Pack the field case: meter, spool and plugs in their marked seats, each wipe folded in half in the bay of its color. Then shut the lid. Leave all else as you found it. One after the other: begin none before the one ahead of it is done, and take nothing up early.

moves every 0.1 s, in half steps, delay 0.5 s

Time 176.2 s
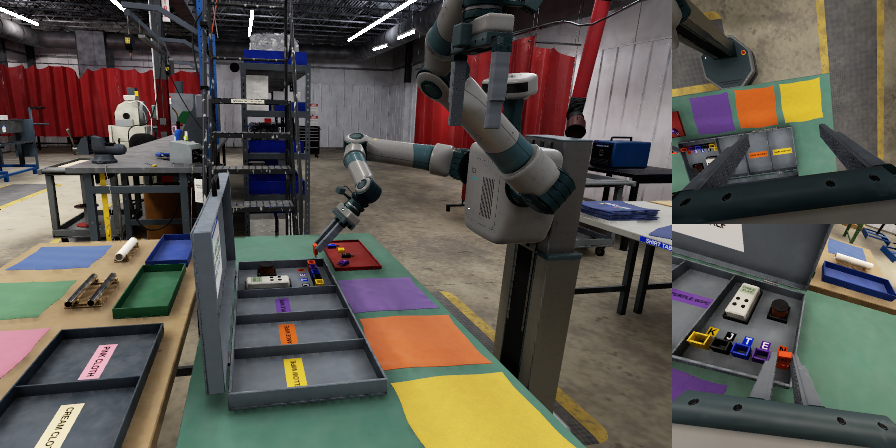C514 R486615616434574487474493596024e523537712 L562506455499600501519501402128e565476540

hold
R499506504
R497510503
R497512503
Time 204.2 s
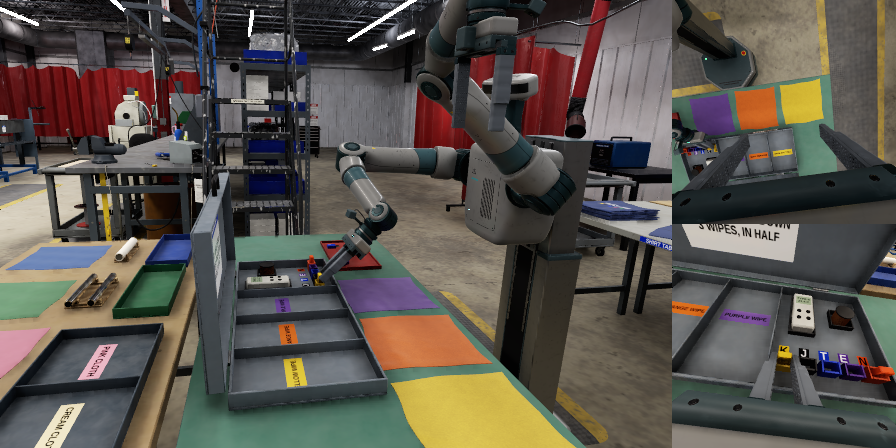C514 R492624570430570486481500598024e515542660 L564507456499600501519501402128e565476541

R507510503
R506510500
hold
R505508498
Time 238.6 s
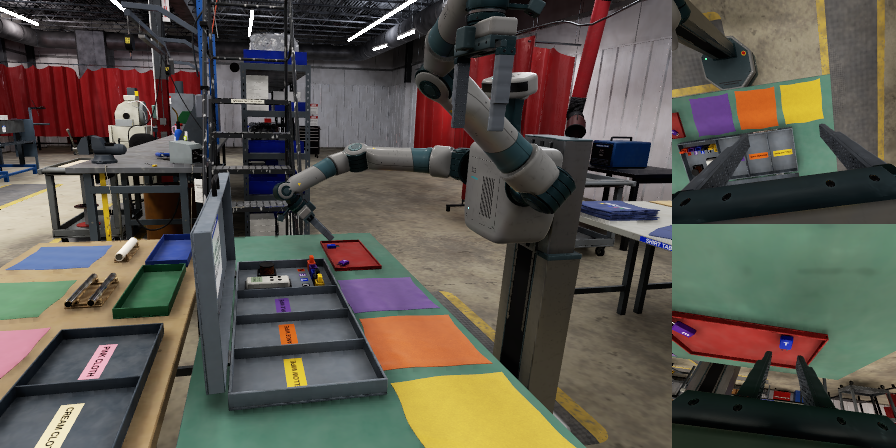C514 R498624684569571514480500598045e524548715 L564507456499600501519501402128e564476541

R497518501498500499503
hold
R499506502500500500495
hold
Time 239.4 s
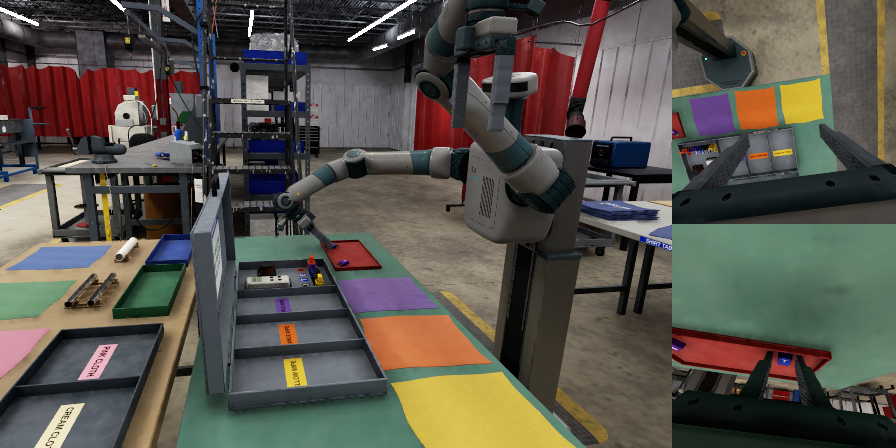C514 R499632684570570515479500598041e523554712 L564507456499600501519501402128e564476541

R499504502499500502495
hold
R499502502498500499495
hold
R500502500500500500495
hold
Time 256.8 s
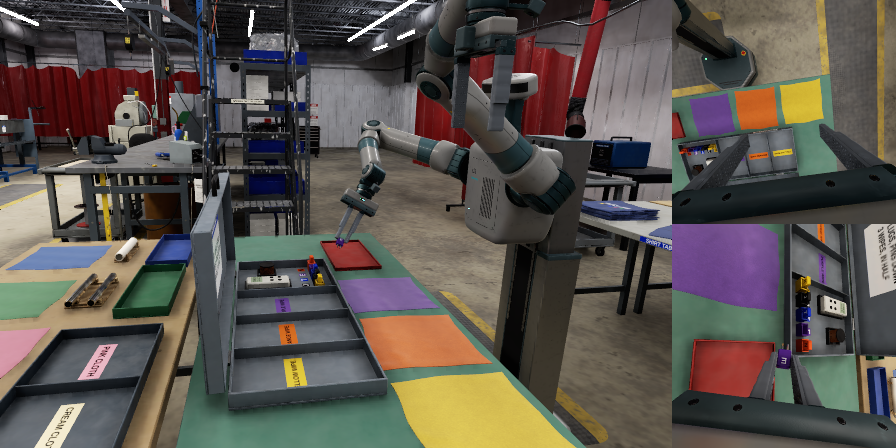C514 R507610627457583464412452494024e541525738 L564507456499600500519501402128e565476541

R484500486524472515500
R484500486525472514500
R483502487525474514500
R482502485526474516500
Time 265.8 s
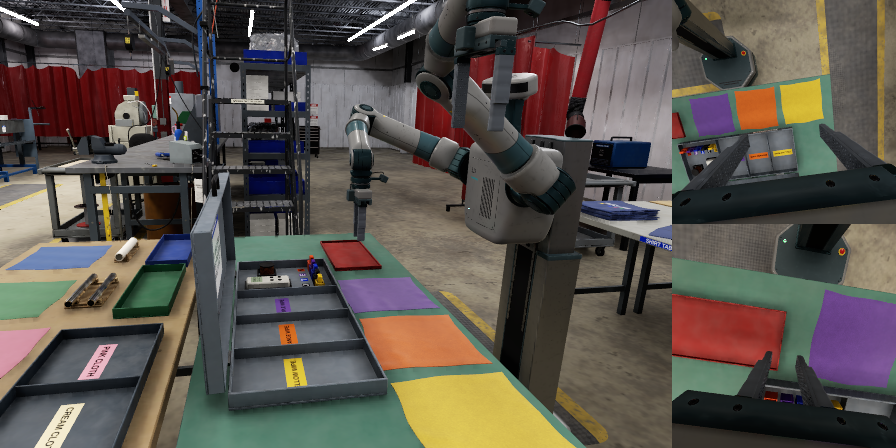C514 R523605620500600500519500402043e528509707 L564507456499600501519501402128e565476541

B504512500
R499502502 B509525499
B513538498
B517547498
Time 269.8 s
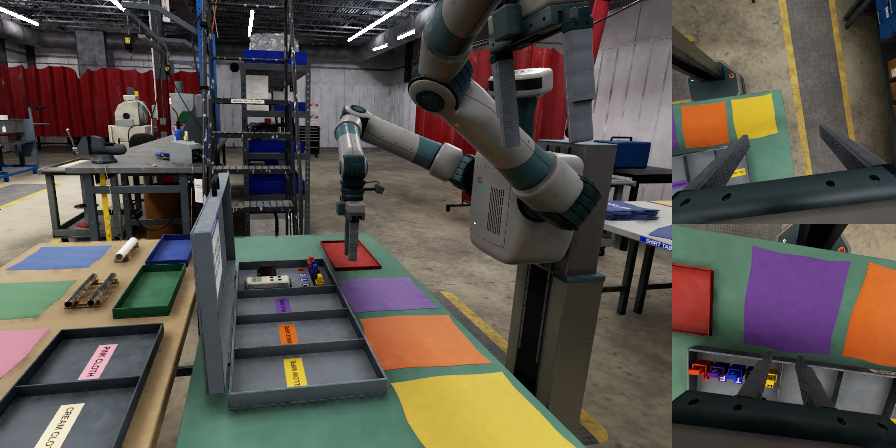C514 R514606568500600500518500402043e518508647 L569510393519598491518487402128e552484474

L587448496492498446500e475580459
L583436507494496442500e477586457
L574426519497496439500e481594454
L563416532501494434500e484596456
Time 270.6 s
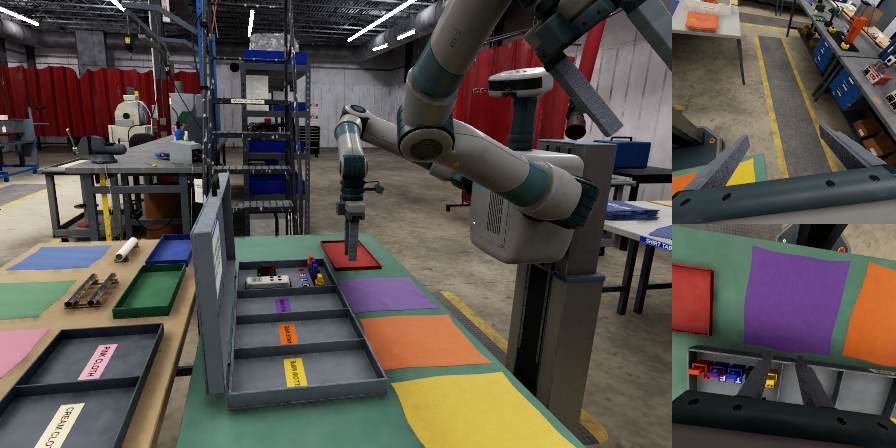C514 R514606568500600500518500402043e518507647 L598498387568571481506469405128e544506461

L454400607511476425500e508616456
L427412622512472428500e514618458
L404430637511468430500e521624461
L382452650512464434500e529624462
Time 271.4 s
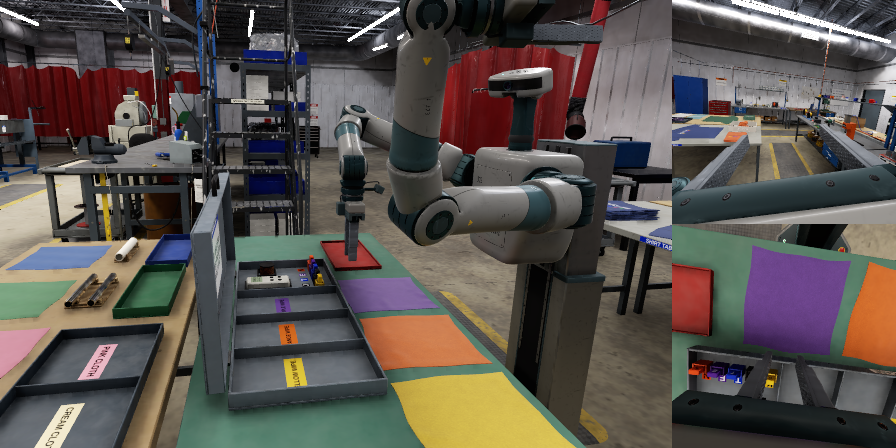C514 R514606568500600500518500402043e518507647 L596465413600495500499477403128e542542447

L344610689493452455500e557606472
L361636700487456465500e553594484
L391656713482462478500e543578493
L431668726478468492500e528562504
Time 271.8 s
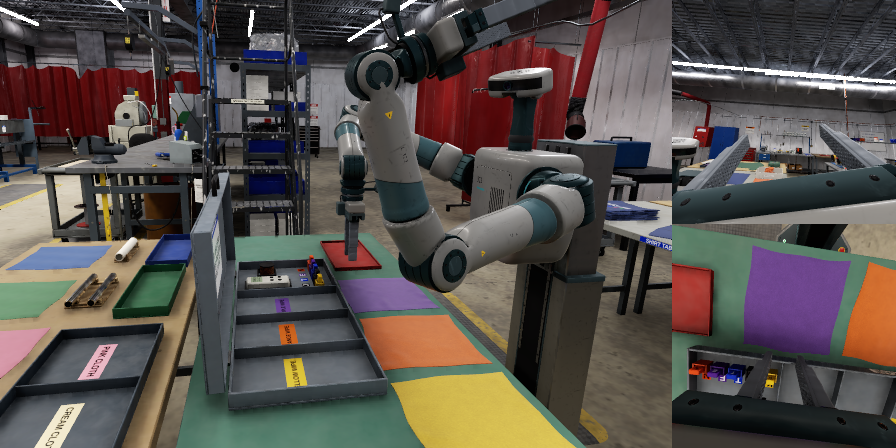C514 R514606568500600500518500402043e518507647 L572462442588458521513480403128e547563440

L476672736472478507500e510546519
L521668741468488522500e490528533
L564664740469500538500e471510545
L598660729469508548500e456494554
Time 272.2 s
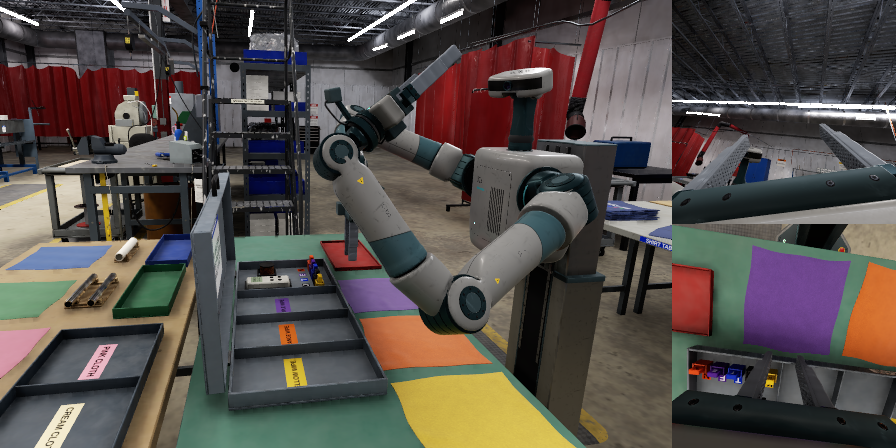C514 R514606568500600500518500402043e518507647 L545482475566438543532471410128e557583436

L624658711471516560500e443474562
L639656688470520568500e434458567
L644654665471524577500e426434573
L631648634470524581500e425416575
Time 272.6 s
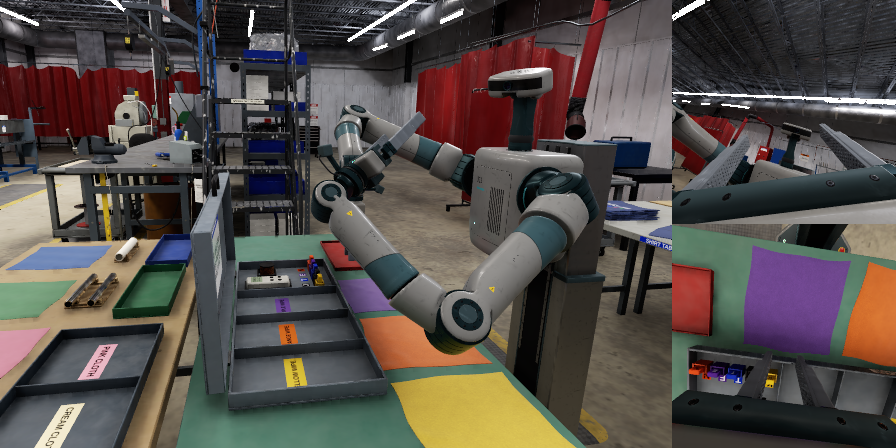C514 R514606568500600500518500402043e518507647 L541512516563449559544460419128e560593439

L606636604472524581500e429400572
L578622576475522578500e436392568
L554610556476520574500e444386564
L533600542478518571500e454388562
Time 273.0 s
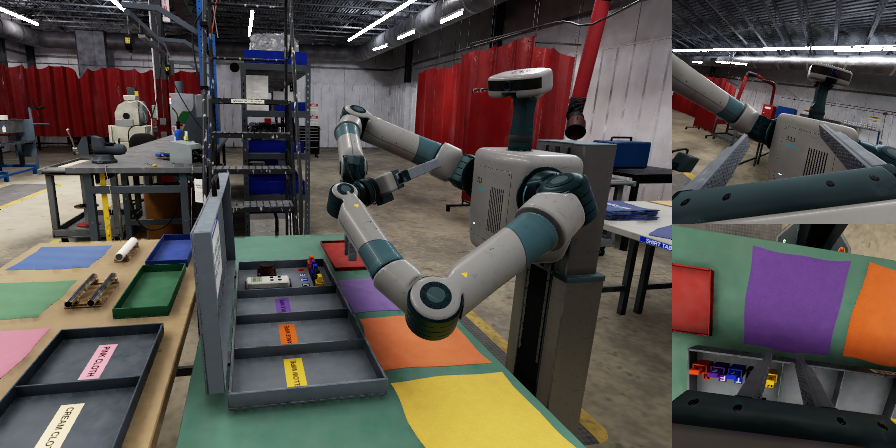C514 R514606568500600500518500402043e518507647 L562540553580484557549464421128e551591450

L518592532481518568500e462390556
L507584522484518565500e471394555
L497578514486518561500e478400554
L490572509487518557500e484404549
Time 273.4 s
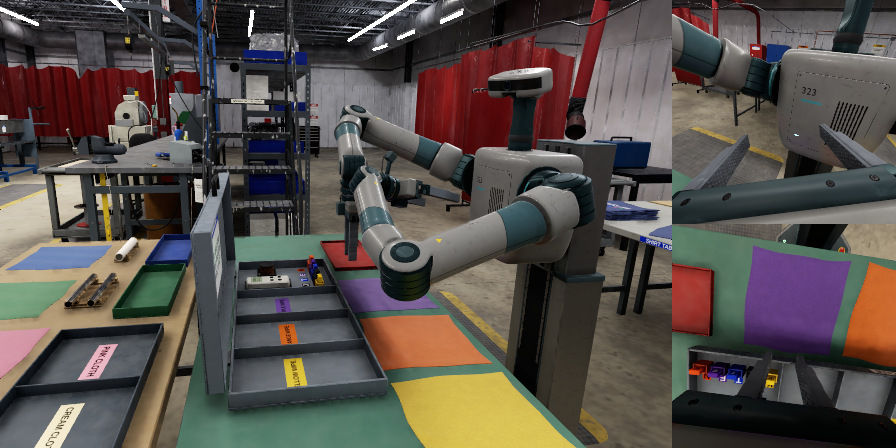C514 R514606568500600500518500402043e518507647 L580564571585531544551476418128e539577463

L483568504487518553500e489406552
L477560500487518551500e493414547
L472554496488518549500e498420546
L470546495491518546500e502426541
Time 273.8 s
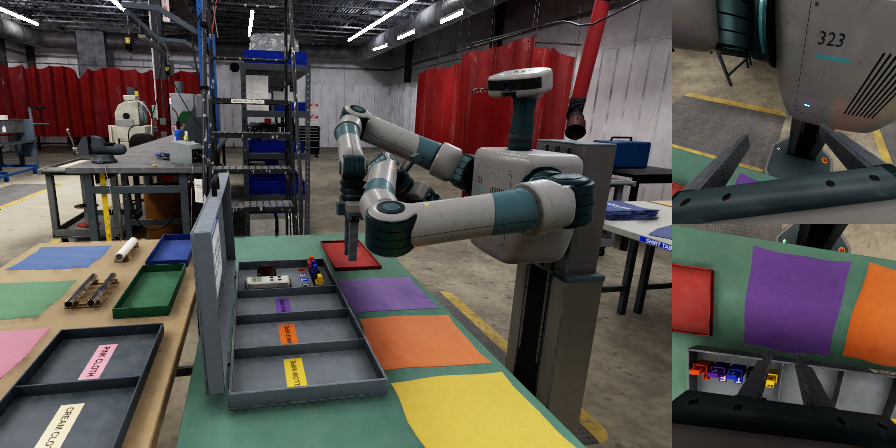C514 R514606568500600500518500402043e518507647 L583580577569566529549487414128e532558474

L470540493493518542500e505430538
L469534493492516538500e505438532
L469528491492516533500e507442533
L469524491493514531500e508450531
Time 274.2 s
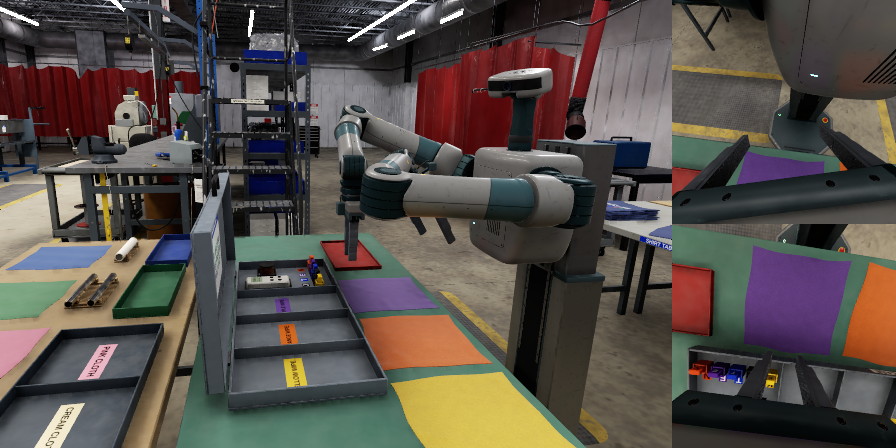C514 R514606568500600500518500402043e518507647 L580593578547587517542495409128e529541484

L473518492494514528500e508456529
L475514493495512526500e508462524
L479512492494510521500e507470522
L481508493496510518500e508472518
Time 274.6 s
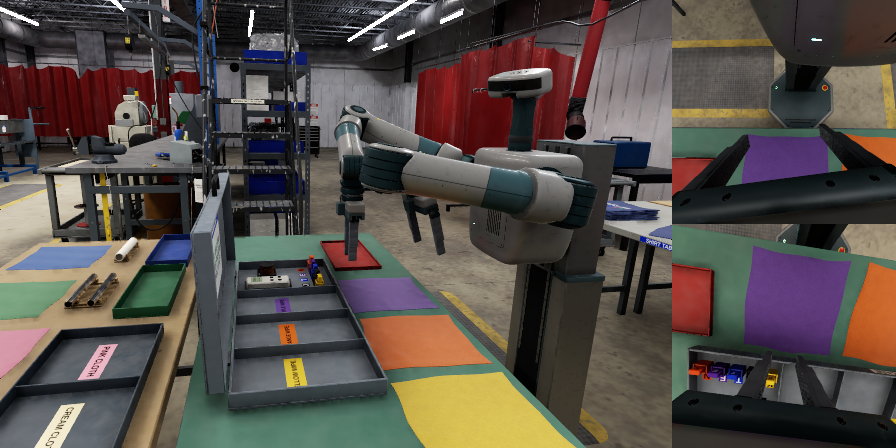C514 R514606568500600500518500402043e518508647 L574600577525596508532500405128e530529491

L485506494497508514500e507478511
L489504496498506510500e505484508
L493502495497504507500
hold
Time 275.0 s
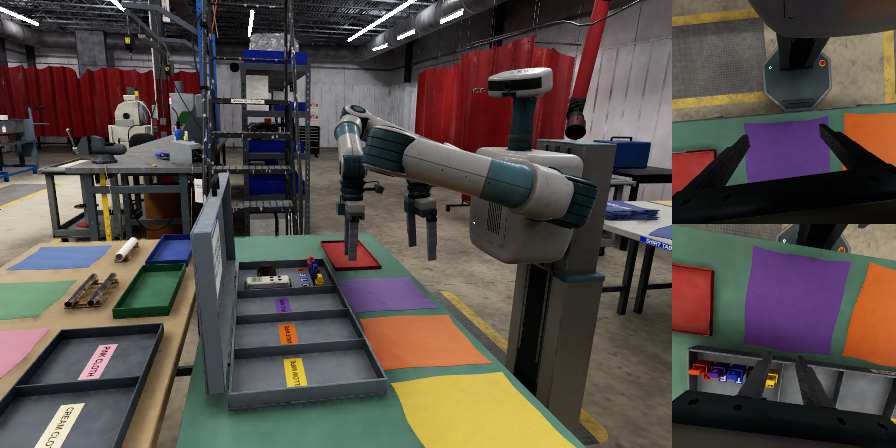C514 R514606568500600500518500402043e518507647 L569604576509600503524501403128e531520497

hold
hold
hold
hold
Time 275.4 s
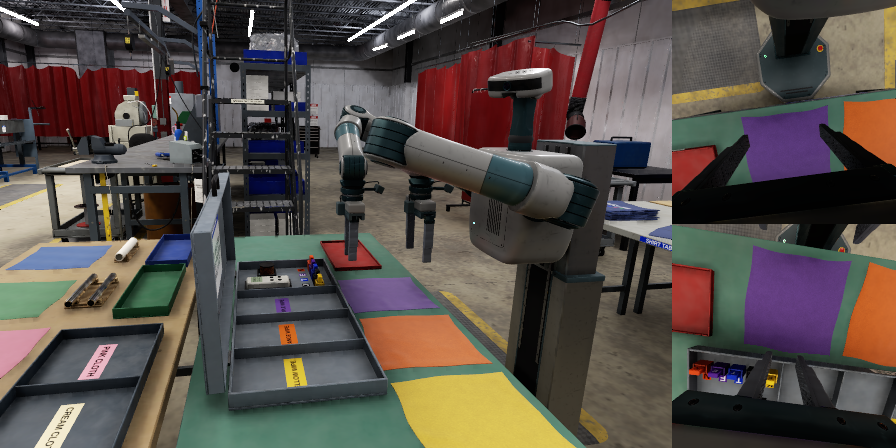C514 R514606568500600500518500402043e518508647 L566605575501600501519500402128e533516500

L503498497
L505498498
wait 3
R504510495 L501512498502500501484
R505524493 L501526498502500501460
R509542488 L501544498502500501472
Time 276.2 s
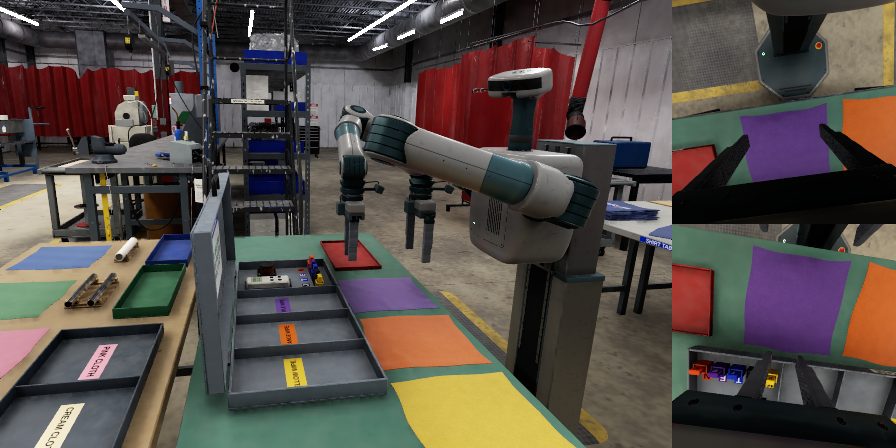C514 R514606568500600500518500402043e518507647 L566605575500600500519500402128e533514501

R509554486 L501556498500500500467
R509562486 L501564498
R506564489e481538476 L501566498500500500492
R505566491e482540478 L503566499
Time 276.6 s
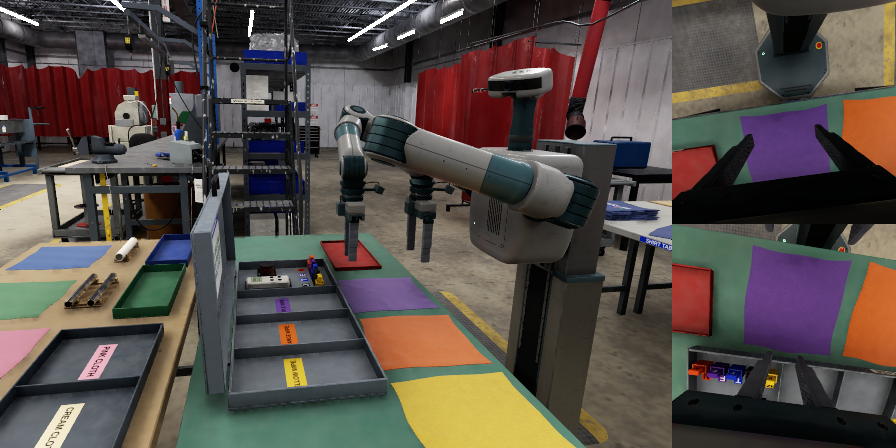C514 R514607568500600500518500402043e518508647 L566606575500600500519500402097e533515501

R504568495e484542481 L501564498
R503562499 L501560498
R499554502 L501554498501500503497
R502540501 L503544499
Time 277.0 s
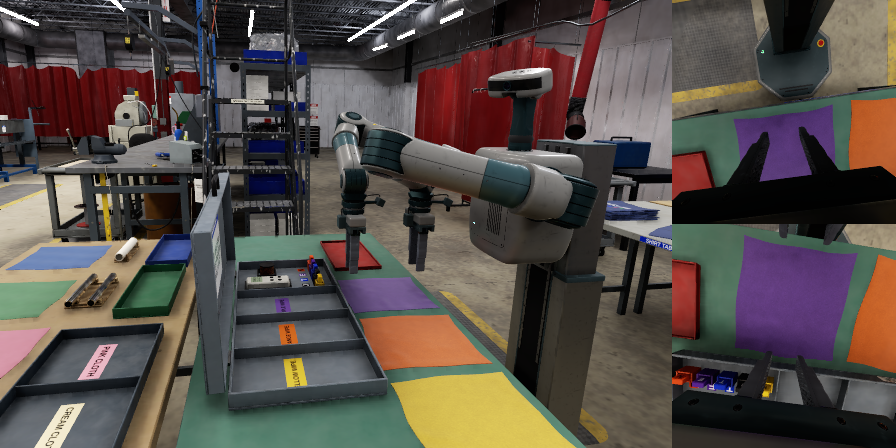C514 R515617566500600500518500402043e515513643 L565616575500600500519500402047e531521502

R503528499 L505532498e497520503
R503516499 L504518500e497510497
R503506499 Le499502497
R503500499500498500500 L503500499
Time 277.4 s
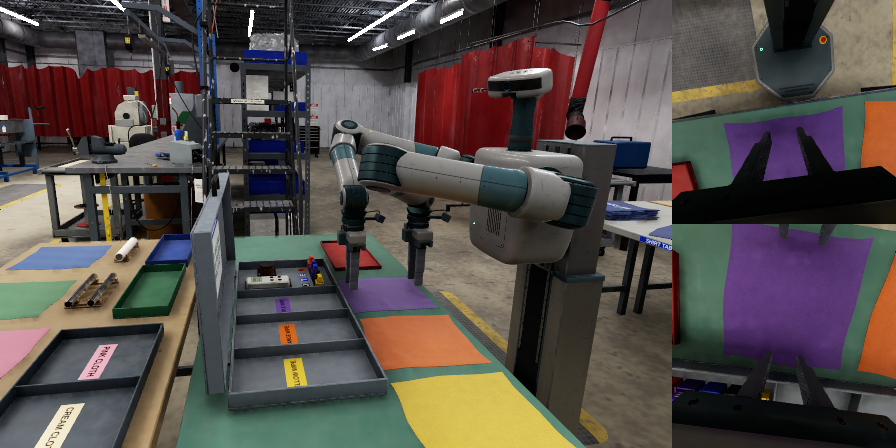C514 R515629565500600500518500402043e512520640 L565628575500600500519500402044e529530504

hold
hold
hold
R503500499 L503500499
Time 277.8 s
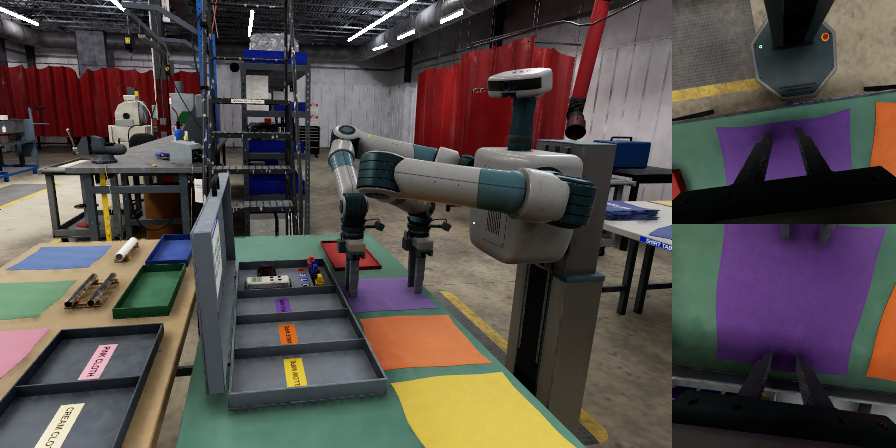C514 R515634566500600500518500402043e511524639 L565634575500600501519501402044e529534505

R503502499 L503502499
R503504499 L503504499
R503504499 L503504499
R503504499 L501504498
R503504499 L501504498
R501504498 L503504499
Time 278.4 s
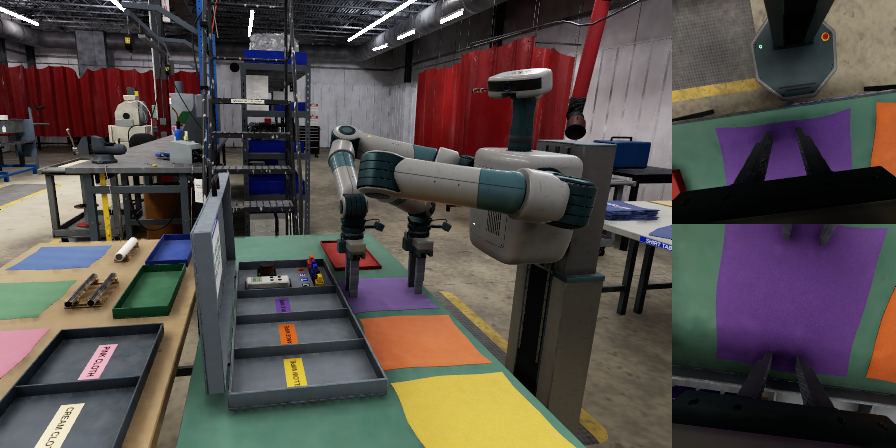C514 R515634566500600500519500402043e511525639 L565634575499600501519501402044e529534505

R501506498500500500495 L503504499500500500495
R503504499
R503504499500500500495 L503504499500500500495
hold
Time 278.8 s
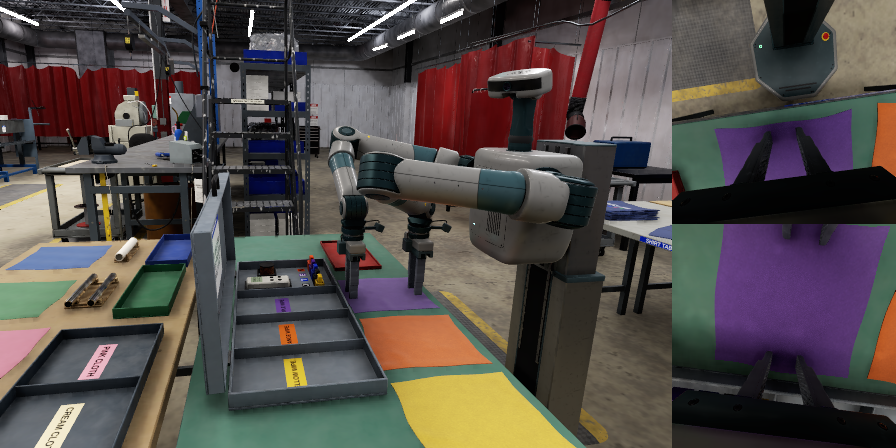C514 R516635566500600500519500402043e511525639 L565635575499600501519501402044e529535506

R503502499500500500497 L503502499500500500497
hold
R503504499500500500495 L501502498500500500495
hold
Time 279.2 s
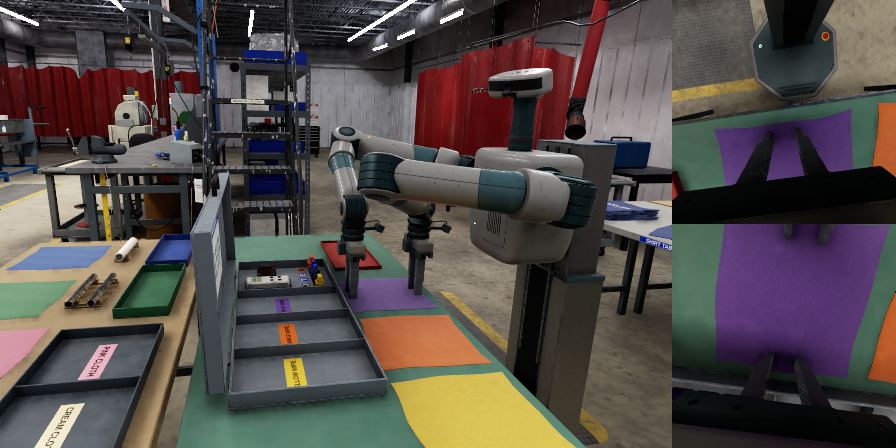C514 R515635566500600500519500402039e511526639 L565635575499600500519500402039e529535506

R503502499500500500495 L501502498502500501495
hold
L503504499500500500497
hold
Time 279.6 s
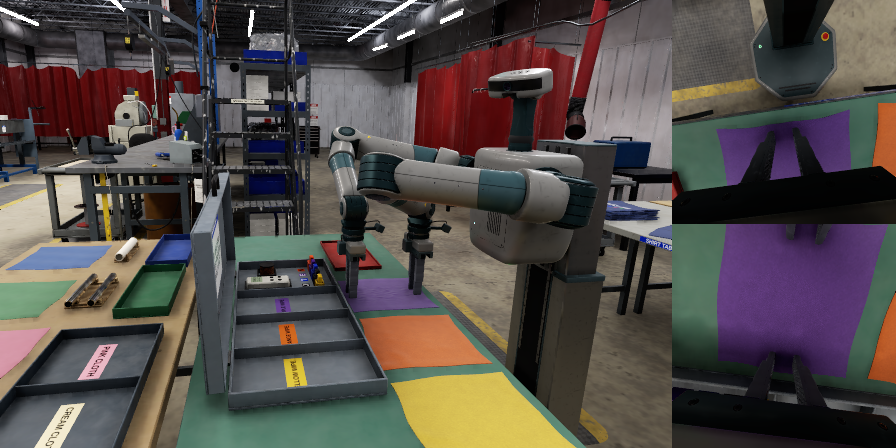C514 R515635566500600500519500402032e511526639 L565635575500600500519500402032e529535506

R503504499500500500495 L502502501500500500495
hold
R503502499500500500495 L503502499500500500496
hold
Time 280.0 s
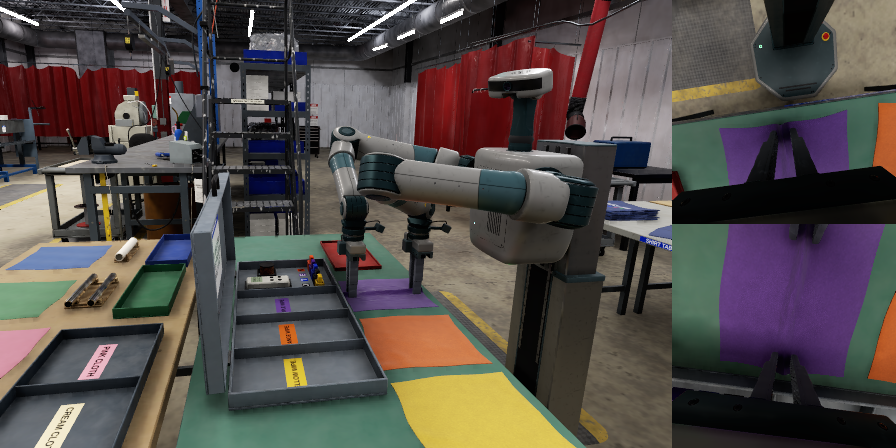C514 R515635565499600500519500402023e511526639 L565635575500600501519501402023e529535505

R503502499500500500497 L503504499500500500497
hold
R501504498500500500497 L503502499502500501497
hold
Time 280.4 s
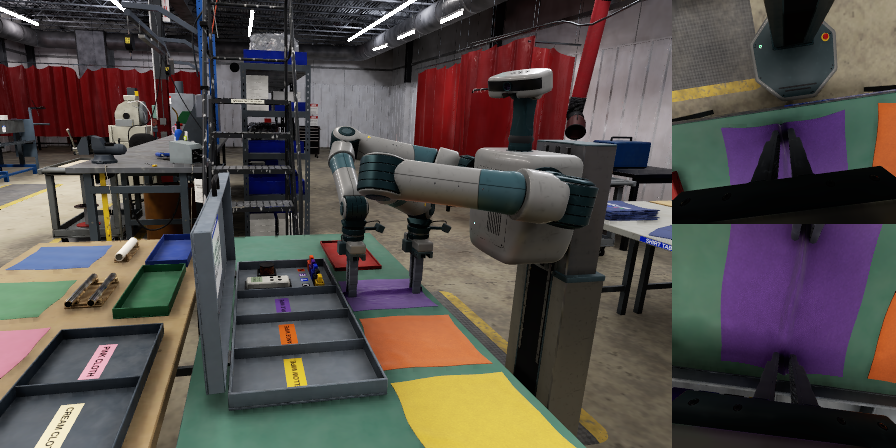C514 R516635565499600500519500402018e511526639 L565635575500600500519500402016e529535506

R501502498500500500497 L503502499500502500497
L503504499
hold
L503502499500500500505
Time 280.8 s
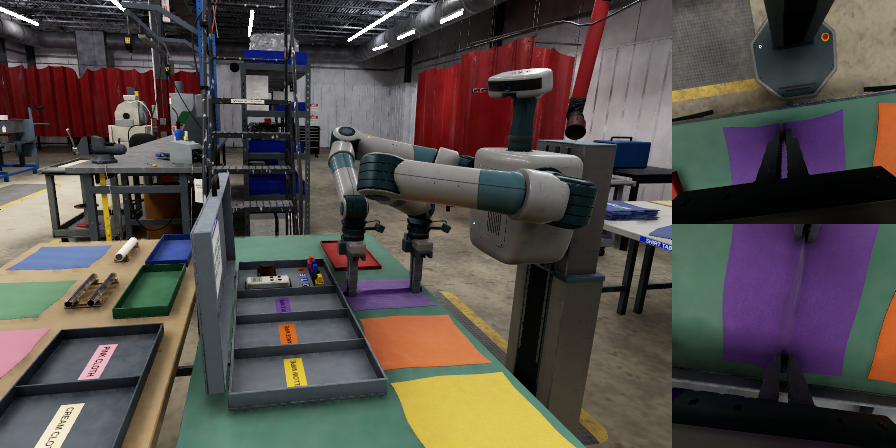C514 R516635565499600500519500402011e511526639 L565635575500600500519500402009e529535506

R501504498500500500497
hold
L503504499
R501502498500500500505
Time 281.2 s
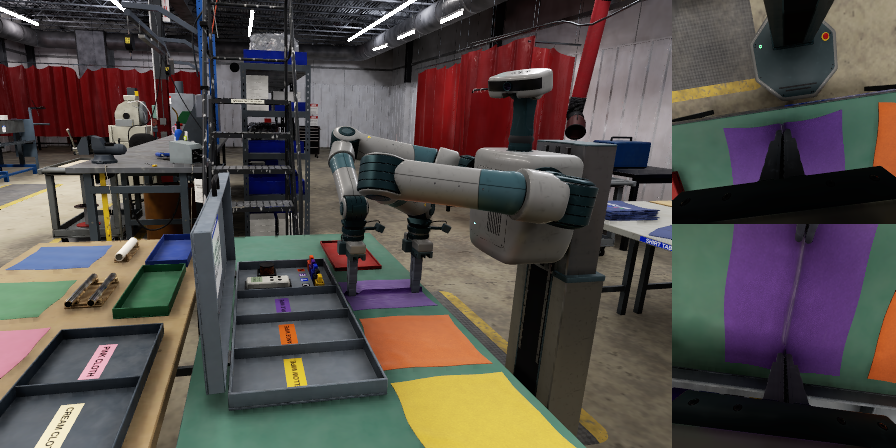C514 R516635566500600500519500402003e511526639 L565635575500600500518501402002e529536506

hold
hold
hold
hold
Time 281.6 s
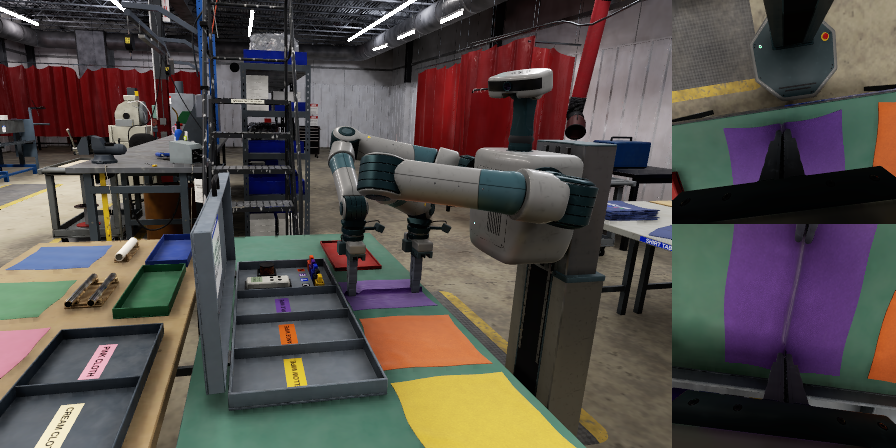C514 R516635566500600500519500402002e511526639 L565635575500600500518500402003e529535506

hold
R502490501 L501488496
R502474501 L501472496
R502452501 L503450499
R501436498499498502500 L504434500
R503426497 L504426500
R503424497e515452510 L504424500
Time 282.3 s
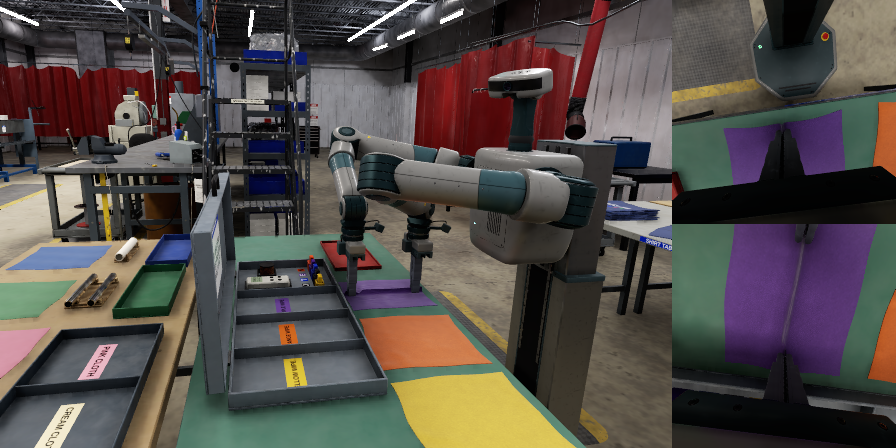C514 R516635566500600500519500402002e511526639 L565635575500600500518500402003e529536506

R503420497e517448511 L503422499
R500416496 L501418496
R498412493501500503500 L496414492
R493412489 L493412489499500502500
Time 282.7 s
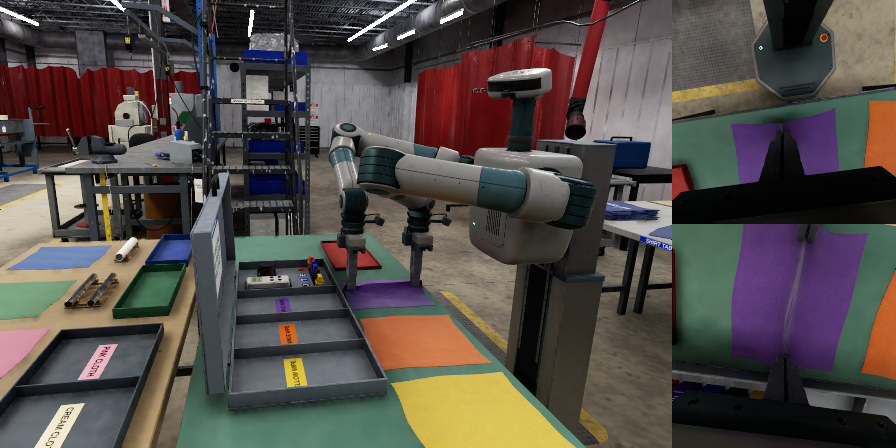C514 R515628566500600500519500402002e512522641 L565628575500600501518501402003e529530504

R490420486 L488418487e517446466
R485432482499500502500 L485430484e518452468
R482450480 L481450478499500504500e513466464
R477466475499500504500 L476466472
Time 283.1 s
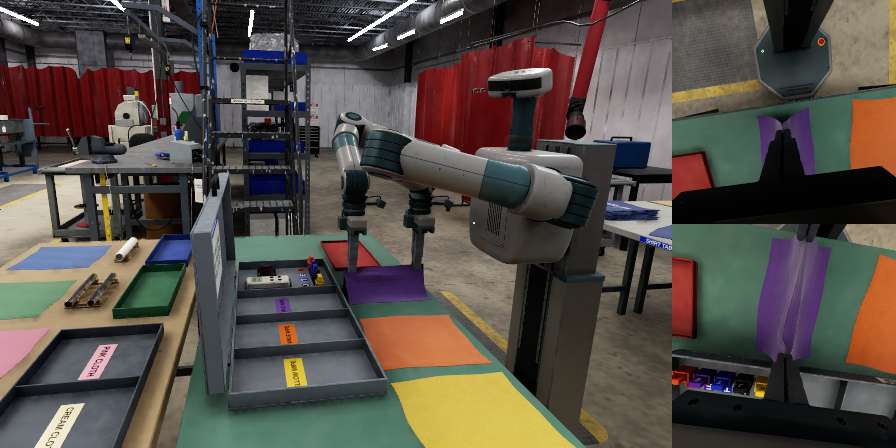C514 R515614565499600499520500402002e515512643 L565614574500600501518501402003e531521502

R473478464500500506500 L471478464500500506500
R468482454499500508500e495490457 L466482455500500506500
R461484445499500508500e492494446 L460484447499500508500
R455484438497500507500e491500445 L457486439
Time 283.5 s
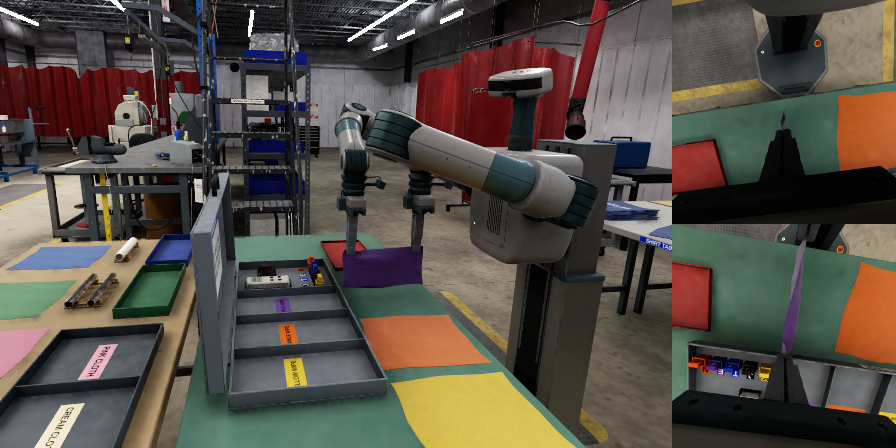C514 R514600563498600500519500402002e518505644 L563600572499600500518501402003e534511496

R447486435498500506500e489506443 L452488435498500506500
R443486434497500507500 L447488431498500506500
R442490432 L443490430497500507500
R443490430499500508500 L442490427497498507500
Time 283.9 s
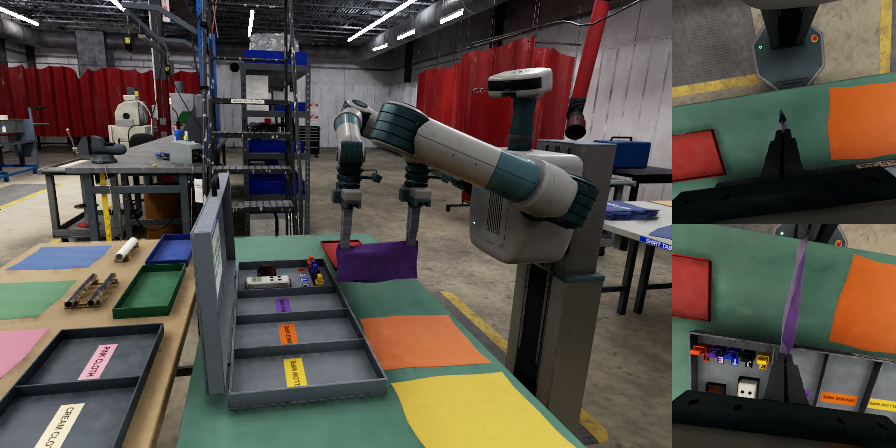C514 R508595558495600499519500402002e518503639 L558595567496600500518501402003e536508489

R443492430499500508500 L442492427497498507500e524508419
R442490432497500507500 L441492429498500506500e527506422
R443494436497500507500 L443492434498500506500
R443496440497500507500 L444492439498500506500
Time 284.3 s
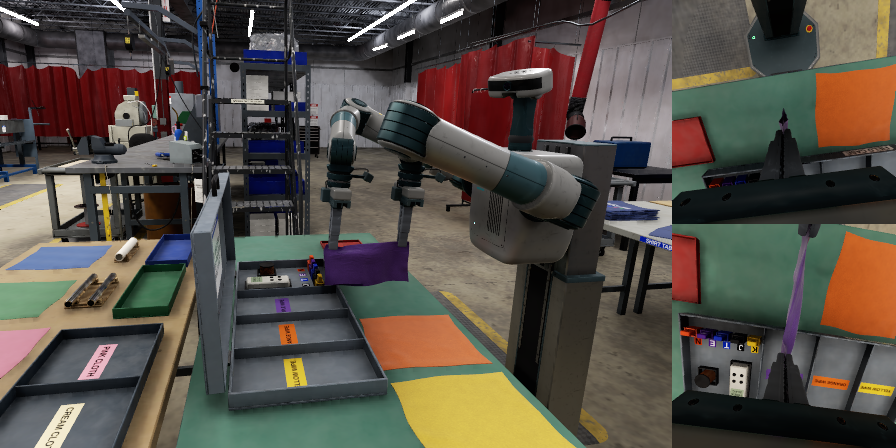C514 R499593547492600498519500402002e517502629 L549593556493600499518501402003e538508475

R441498442497500507500 L441494442497500507500
R438498443497500507500 L436498442
R434500443 L432502443500500506500
R431502444500500506500e501532422 L428504441500500506500
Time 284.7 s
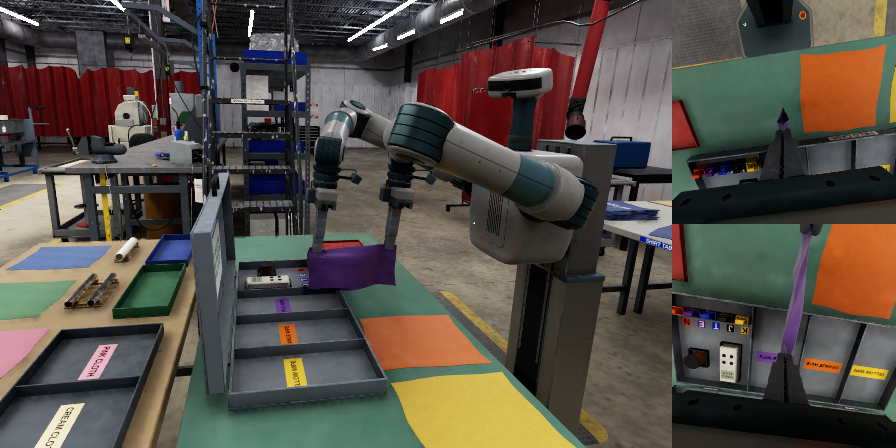C514 R489591535489599498520500402002e515505617 L538591543489599498519501402003e543509461

R431506444500500506500 L427506443
R432506447499500508500 L430508446498500506500
R436510453497500507500 L436508453498500506500e512516474
R443510459497500507500 L443508459498500506500
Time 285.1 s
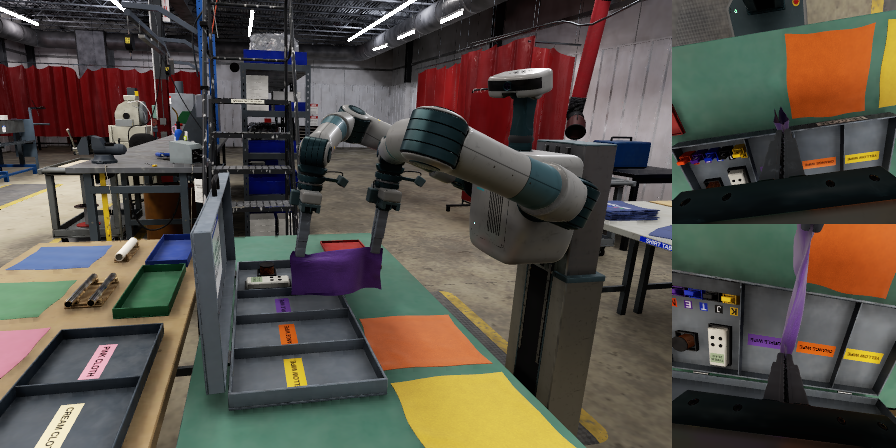C514 R478591524486599497520500402002e514509606 L527591532486599497519500402003e547511451

R452512467497500507500 L452510469498500506500
R460514475 L462516477498500506500
R470528482 L473530486
R480540490 L484542492
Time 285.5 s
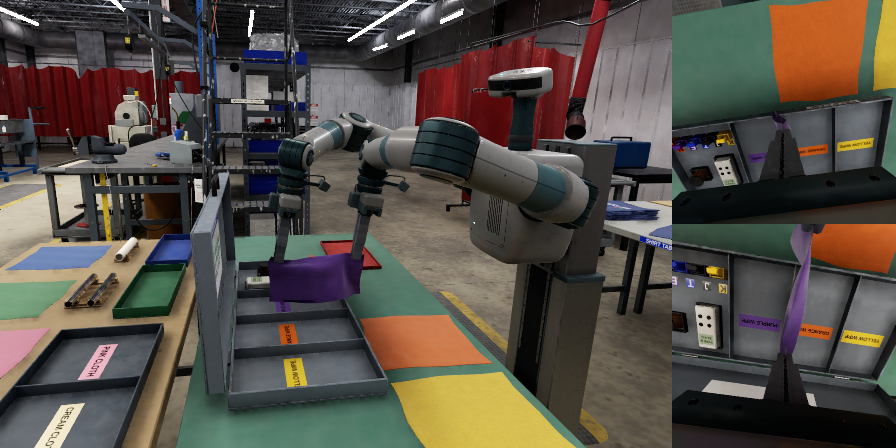C514 R465592514483599497520500402002e515515592 L514592522483599498519501402003e549515443

R489542496 L493544497
R494534500 L496536500
R499518502499500502500 L499520504
hold
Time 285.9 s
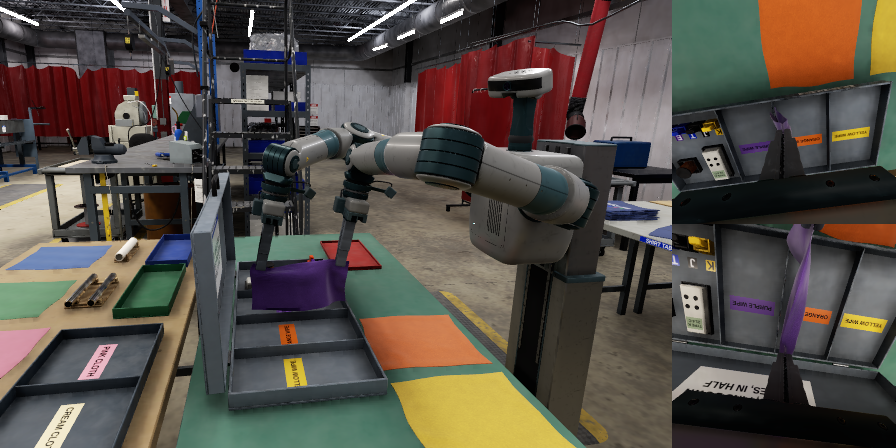C514 R456595507480598496520500402002e516522581 L504594515481598497519500402003e551518441

L503500503
hold
R501498503
hold
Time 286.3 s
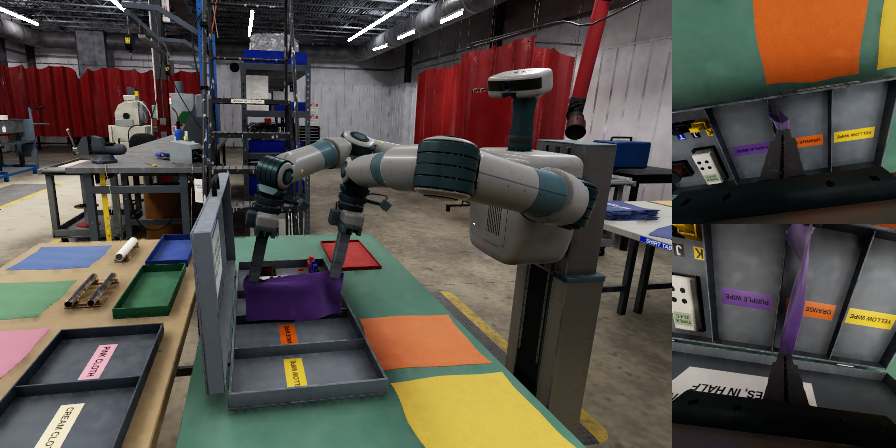C514 R453602505480598496520500402002e516528578 L502602514480598496519500402003e549522440

hold
L502498505
L502496507
hold
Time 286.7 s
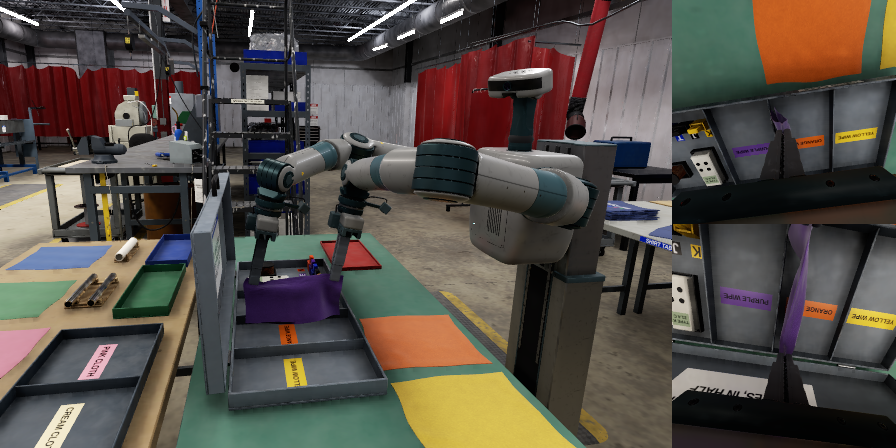C514 R453603505479598496520500402002e516528578 L502603514480598496518500402003e549523440

hold
hold
hold
hold
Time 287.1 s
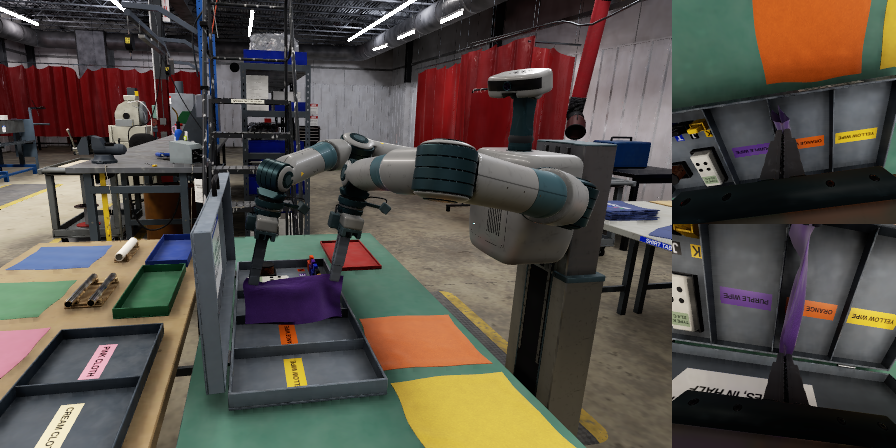C514 R452603505479598496520500402002e516528578 L502603514480598496519500402003e549523440

hold
hold
hold
R500498513 L500500513
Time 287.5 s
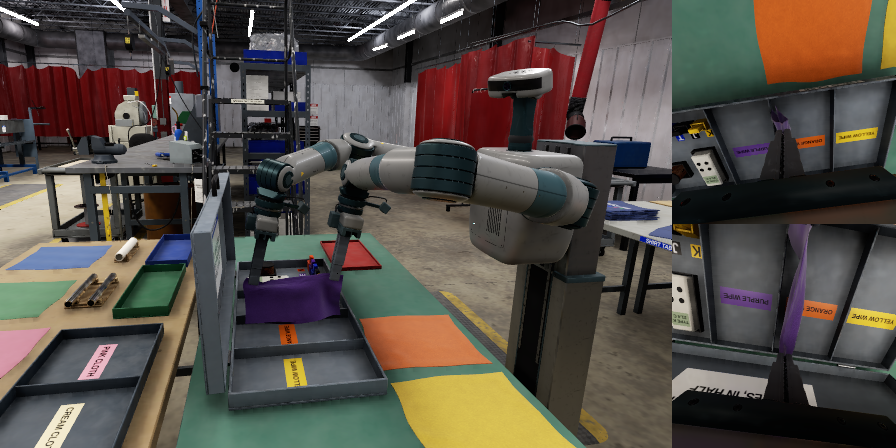C514 R452603505479598496520500402002e516528578 L502603515480598496519500402003e549523441

R495500524 L498502523
R490502537500502500500 L495504537
R490506545 L495506547
R490508550 L496508550
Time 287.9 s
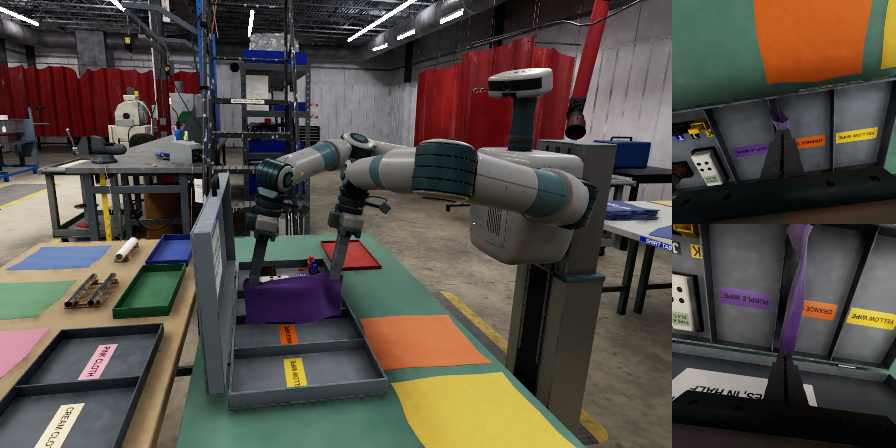C514 R452603505479598496520500402002e516528578 L502603515480598496519500402003e549523441

R493510548 L496508550e475506540
R493512547 L493510547e477504538
R494516545 L494512545
R495522543 L493518542
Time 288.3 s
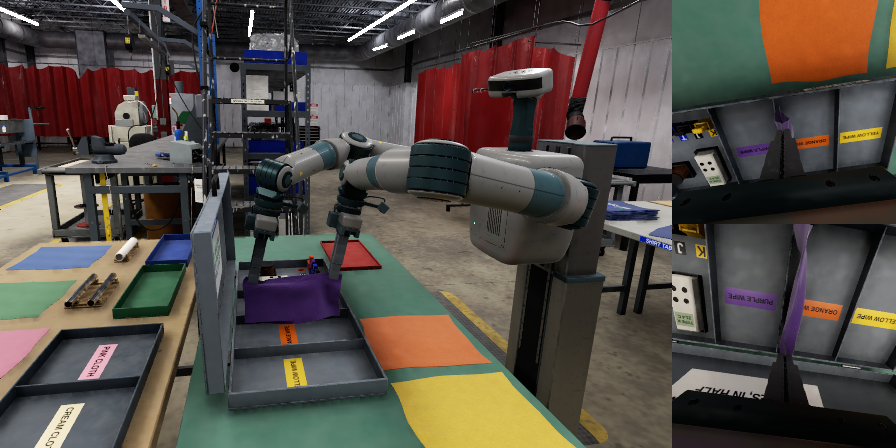C514 R451603509479598496519500402002e515528581 L501603518480598496519500402003e547523443

R495526543 L494522540
R494530538 L494530538
R495532537 L497534537
R493534536e491520518 L497538535502500501500
